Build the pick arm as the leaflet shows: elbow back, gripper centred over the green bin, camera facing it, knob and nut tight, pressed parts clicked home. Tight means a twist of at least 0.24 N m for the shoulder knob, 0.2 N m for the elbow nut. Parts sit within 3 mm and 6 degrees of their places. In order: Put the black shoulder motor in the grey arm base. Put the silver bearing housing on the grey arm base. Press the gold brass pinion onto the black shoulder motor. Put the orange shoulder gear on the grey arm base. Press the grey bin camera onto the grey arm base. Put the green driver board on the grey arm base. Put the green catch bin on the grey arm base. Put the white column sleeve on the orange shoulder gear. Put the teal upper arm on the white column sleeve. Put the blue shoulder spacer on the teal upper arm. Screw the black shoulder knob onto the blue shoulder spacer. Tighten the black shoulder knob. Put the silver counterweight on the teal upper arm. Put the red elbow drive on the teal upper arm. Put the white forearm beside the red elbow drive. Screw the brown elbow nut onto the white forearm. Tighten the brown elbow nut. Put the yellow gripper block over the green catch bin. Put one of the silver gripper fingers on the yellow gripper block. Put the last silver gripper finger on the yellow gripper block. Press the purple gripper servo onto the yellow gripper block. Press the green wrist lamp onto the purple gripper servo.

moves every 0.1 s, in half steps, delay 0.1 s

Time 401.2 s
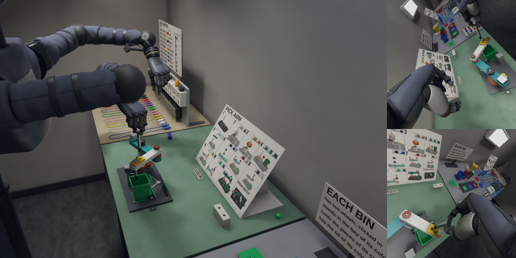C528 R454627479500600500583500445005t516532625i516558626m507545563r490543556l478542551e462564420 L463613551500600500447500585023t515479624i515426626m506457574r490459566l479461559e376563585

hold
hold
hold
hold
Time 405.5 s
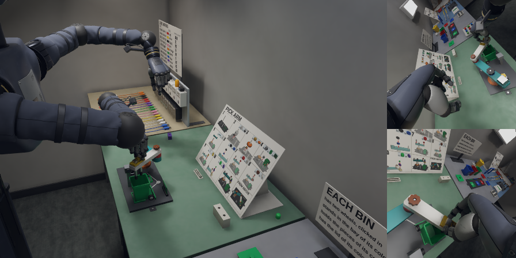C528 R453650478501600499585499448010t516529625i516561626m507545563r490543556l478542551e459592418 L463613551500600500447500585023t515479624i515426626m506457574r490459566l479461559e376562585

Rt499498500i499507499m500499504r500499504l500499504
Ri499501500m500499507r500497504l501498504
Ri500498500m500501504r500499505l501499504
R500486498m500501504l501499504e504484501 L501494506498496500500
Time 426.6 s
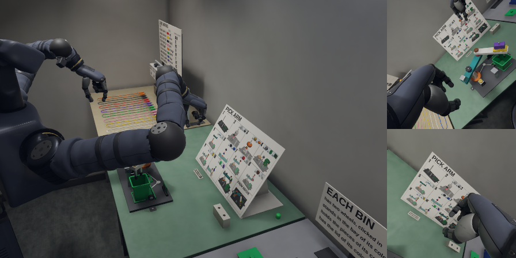C528 R503626493500600500590500543015t515526625i515568625m507544574r490540566l478539560e486593402 L407614522500600500402500482017t516476624i515430626m506457574r490460566l478461559e326585573

R500536500e500538500 L500536500e500538500
R500534500e500538500 L500534500e500536498
R500528500e498536500 L500528500e500534498
R500520500e498526500 L500520500e501526498
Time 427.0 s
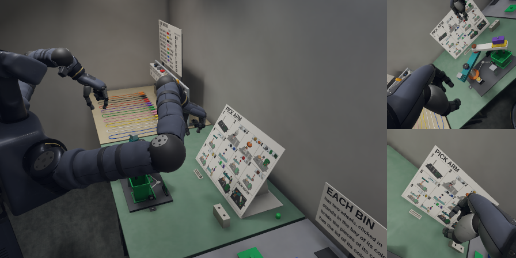C528 R502633493500600500590500543015t515526625i515568625m507544574r490540566l478539560e486602402 L407622522500600500402500482017t516476624i515430626m506457574r490460566l478461559e326593573

hold
hold
hold
hold
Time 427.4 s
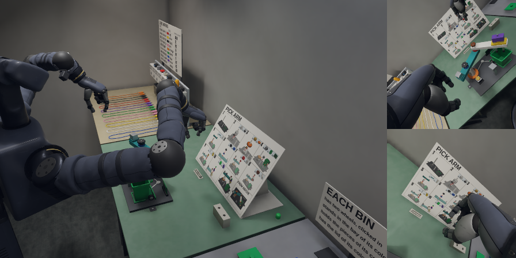C528 R502635493500600500590500543015t515526625i515568625m507544574r490540566l478539560e485603402 L407624522500600500402500482017t516476624i515430626m506457574r490460566l478461559e326594572

L500502500
hold
Rt500499500i500503501
Rt500489502i499514502
Rt499475501i499527501
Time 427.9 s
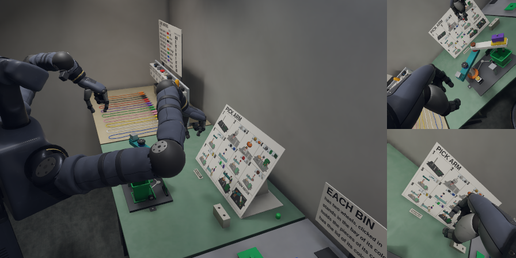C528 R502635493500600500590500543020t515523625i515572627m507544574r490540566l478539560e485603402 L407624522500600500402500482017t516476624i515430626m506457574r490460566l478461559e326594572

Rt500467499i500532498
Rt500472496i501524496
hold
Rt500493498
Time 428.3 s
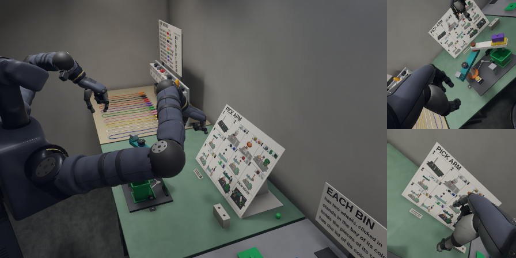C528 R503635493500600500590500543071t515489623i515605624m507544574r490540566l478539560e486603402 L407624522500600500402500482017t516476624i515430626m506457574r490460566l478461559e326594573

hold
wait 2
R521486493t500505501i500499500
R544474487t500516502i500491502
R570476481t501516499i500489501
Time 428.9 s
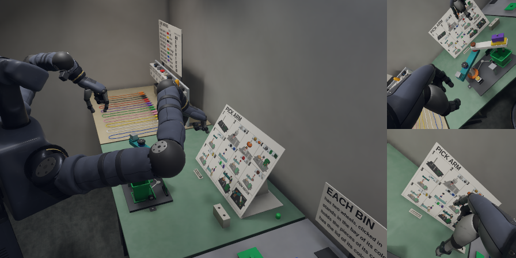C528 R506633492500600500590500543069t515490623i515604624m507544574r490540566l478539560e485603402 L407624522500600500402500482017t516476624i515430626m506457574r490460566l478461559e326594573

R589486477t500514495i500485496
R601488474t500511489i500488493
R605488473t500511485i500486484e500502500
R604488471t501511487i501488486
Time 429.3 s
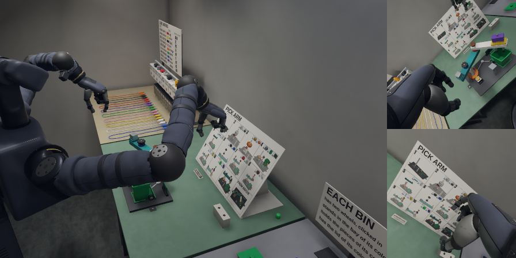C528 R525629487499600500590501543040t515510617i515586620m507544574r490540566l478539560e486605401 L407624522500600500402500482017t516476624i515430626m506457574r490460566l478461559e326594572

R601488468t501512492i501490490
R602486461t500503499i500500501
R604484455t501511497i502490497m500500498r500501498l501501498
R601486447t501502499i501495499m500500501r500500501l501500500e504494524
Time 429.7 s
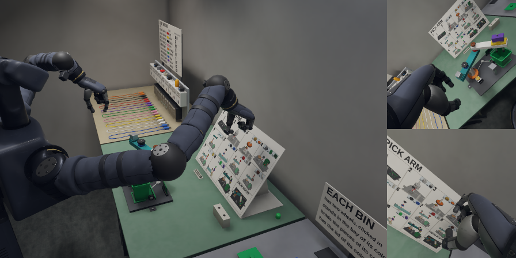C528 R548626479499600500590501543025t516520607i516576610m507544574r490540566l478539560e486605404 L407624522500600500402500482017t516476624i515430626m506457574r490460566l478461559e326594572

R597492442i500500498r500500501e502494526
R591492433t500496500i500498500m500499501r500500501e503496528
R581498427t500507498i501489496m500500498r500501498l500500498e504498532
R568526432t500500501i500498500m499500500r500501500l499500500
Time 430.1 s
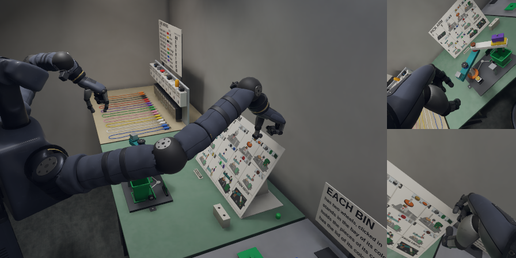C528 R569625465499600501590501543019t517523606i517570607m507544574r490540566l479539560e487604411 L407624522500600500402500482017t516476624i515430626m506457574r490460566l478461559e326594573

R553562446r500500501l500500501
R536588461t500496501m500500501l500500501
R522602472
R512604481i500501500
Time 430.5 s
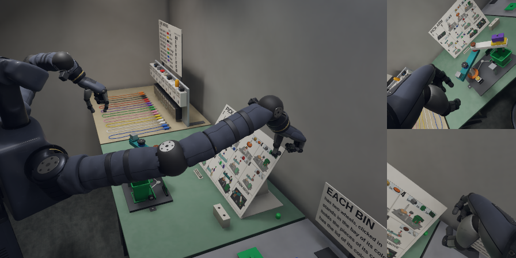C528 R579639454500600500590500543018t517523606i517570607m506544574r490540566l479539560e489613408 L407624522500600500402500482017t516476624i515430626m506457574r490460566l478461559e326594572

R507602488e503542469
R508604492e501538479
R507606494
R503606495
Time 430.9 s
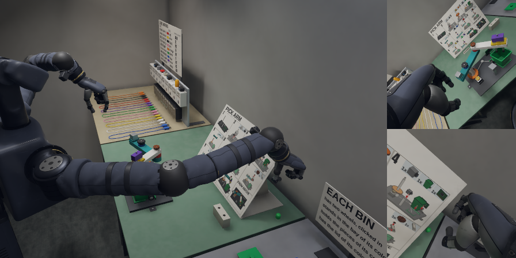C528 R581666451500600500590500543019t517523606i517570607m506544574r490540566l479539560e489622403 L407624522500600500402500482017t516476624i515430626m506457574r490460566l478461559e326594572

R501602496
R498586499
R496566501
R496536501
